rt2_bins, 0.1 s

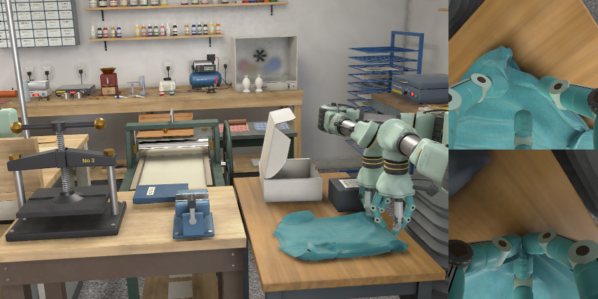R 334 -73 25, -4 2 -100, -38 93 4, 2, tips 0 -9 144, 8 2 143, -8 4 143. L 359 139 81, -4 -2 -100, 19 98 -3, 32, tips 0 24 146, 21 -12 147, -21 -12 147. Base. Camera 859 1265 622, -6 -96 -27, -100 7 -3

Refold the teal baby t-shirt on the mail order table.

0 128 128 128 128 128 128 229 128 128 128 128 128 128 128 128 128 140 123 130 127 127 130 197 128 128 128 128 128 128 128 128 128 128 128 128
